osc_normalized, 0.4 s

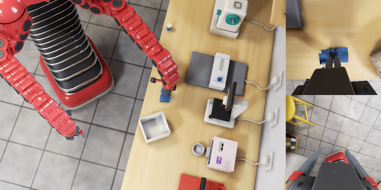R 647 -204 42, 0 0 -100, -52 -85 0, 80. L 685 333 15, 1 1 -100, 78 -63 0, 4. Camera 1081 -95 1657, -26 18 -95, 52 86 2

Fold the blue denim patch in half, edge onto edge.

[0.001, 0.003, -0.001, 0.000, 0.000, 0.000, -1.00, 0.002, -0.004, 0.122, 0.113, 0.014, -0.070, 0.86]
